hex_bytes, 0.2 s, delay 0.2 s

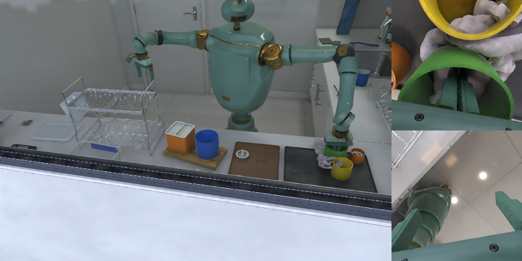R -347 733 1621, 0 100 0, -71 0 70, 110. L 594 957 1096, 0 100 0, -99 0 16, 3. Base. Camera 994, -4 57 82, 100 7 0

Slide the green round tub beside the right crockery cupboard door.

80080080080080080000080680577D800800800FFF800800800
